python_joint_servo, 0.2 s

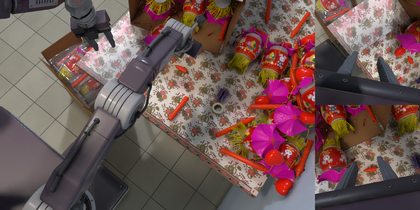R joints -5 65 41 -1 46 1, 707 -133 904, 47 3 -88, 7 -100 0, 50. L joints -7 37 85 9 50 47, 523 101 927, 14 -13 -98, 69 -69 19, 50. Torso joints 612. Camera 202 -347 1742, 30 19 -94, 61 -79 3
right.servo_j([-0.088, 1.129, 0.713, -0.011, 0.809, 0.019])
right.gripper.move(0.050)
left.servo_j([-0.121, 0.639, 1.488, 0.153, 0.866, 0.817])
left.gripper.move(0.050)
torso.move(0.612)

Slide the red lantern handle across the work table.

right.servo_j([-0.089, 1.123, 0.702, -0.013, 0.825, 0.022])
left.servo_j([-0.123, 0.630, 1.480, 0.150, 0.882, 0.822])
torso.move(0.587)
